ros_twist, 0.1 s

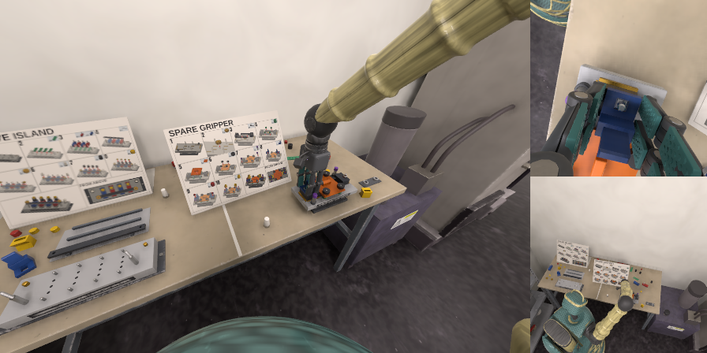R 598 -144 93, 0 -1 -100, 91 42 0, 40. Base. Camera 136 1 502, 78 1 -63, 1 -100 0

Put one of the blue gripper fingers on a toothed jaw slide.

twist: {linear: {x: 0.000, y: 0.000, z: 0.000}, angular: {x: 0.00, y: 0.00, z: 0.00}}
gripper: {position: 0.051}
cmd_vel: {linear: {x: 0.000, y: 0.000}, angular: {z: 0.00}}
